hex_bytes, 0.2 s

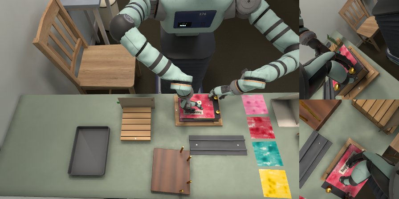R 171 791 341, 80 57 -19, -56 82 13, 35, tips 12 15 104, 20 63 105, 5 64 106. L 274 809 406, 1 100 -1, 100 -1 -5, 24, tips 13 -21 104, 20 -58 105, 5 -58 105. Base. Camera 883, -5 89 45, 100 5 0

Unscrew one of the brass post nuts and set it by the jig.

8008008008008008007E48008008008008008008008008008067FB7F880D7F5D56CE5800800800800816801800800800800800800
